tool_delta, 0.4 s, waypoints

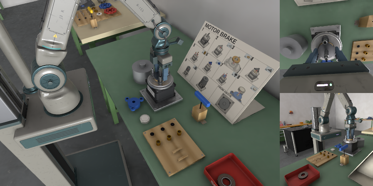R 49 592 726, 0 100 0, 43 0 -90, 59. Base. Camera 737, -6 70 72, 100 8 0

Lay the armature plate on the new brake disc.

R499500501500500500513 B500500500
